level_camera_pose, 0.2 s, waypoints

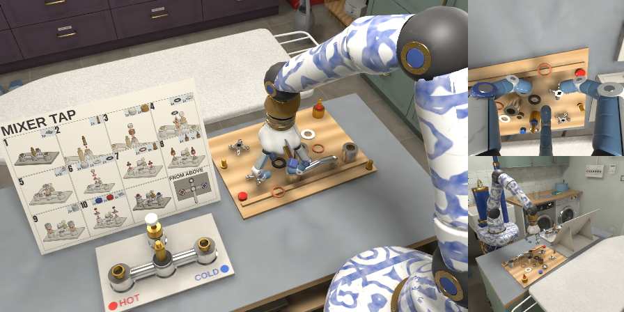R 80 766 666, 0 100 -1, -95 0 30, 48, tips 0 -32 133, 28 16 133, -28 16 133. Base. Camera 853, -2 73 68, 100 3 0
R520691416500600499405500530048t500500500i500500500m500500500 B500500500

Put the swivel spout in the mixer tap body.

R528695423500600500408500538048m500501500
